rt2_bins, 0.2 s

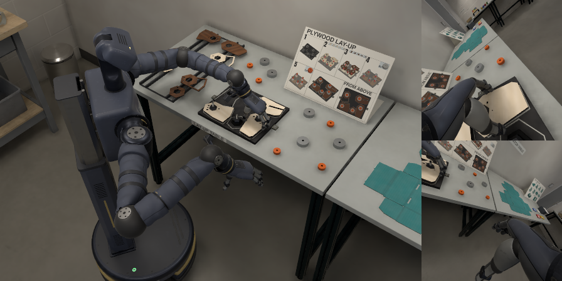R 382 -419 155, 0 0 -100, 100 0 0, 96, tips 15 -12 123, 21 106 124, 4 106 125, -13 107 122, -28 104 102. L 590 -41 34, 1 -1 -100, -64 77 -1, 78, tips 16 0 125, 24 -91 125, 7 -94 125, -10 -43 56, -22 -41 51. Base. Camera 39 -1302 1351, 18 67 -72, 95 -31 -4

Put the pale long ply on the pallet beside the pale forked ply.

0 128 128 128 128 128 128 0 128 128 128 128 128 128 128 128 128 128 128 128 128 128 128 128 128 125 128 128 128 88 128 128 128 128 128 128 128 128 128 128 128 128 128 128 128 128 128 128
